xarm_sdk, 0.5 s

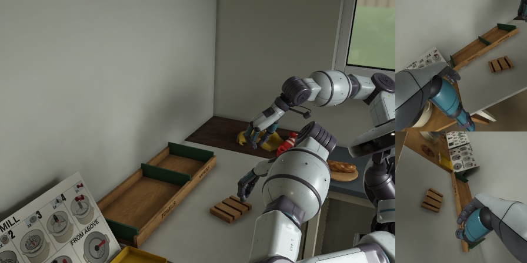R 624 -261 1063, 26 -23 -94, 66 75 0, 12, tips 21 42 153, 30 75 155, 6 74 155. L 471 163 1089, -1 0 -100, -100 0 1, 119, tips 21 14 152, 30 -130 154, 6 -130 154. Base. Camera 233 1275 1803, 35 -84 -41, -92 -39 1
right.set_servo_cartesian([624.4, -261.0, 1062.9, -179.9, 20.0, 138.7])
right.set_gripper_position(87)
right.move_thumb(21.4, 41.9, 153.2)
right.move_index(30.3, 74.7, 154.8)
right.move_middle(5.7, 74.2, 154.5)
left.set_servo_cartesian([470.9, 162.7, 1089.1, 179.7, 0.0, -90.0])
left.set_gripper_position(850)
left.move_thumb(21.4, 13.5, 151.9)
left.move_index(29.9, -129.6, 153.6)
left.move_middle(5.8, -130.1, 154.5)
base.move(0.0, 0.0, 0.0)

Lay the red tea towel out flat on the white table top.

right.set_servo_cartesian([624.6, -260.0, 1063.0, -179.8, 20.0, 138.7])
right.move_thumb(21.3, 41.9, 153.2)
right.move_index(29.8, 74.7, 154.8)
left.set_servo_cartesian([471.0, 163.6, 1088.9, 179.7, -0.1, -90.0])
base.move(-26.5, -60.8, -4.2)
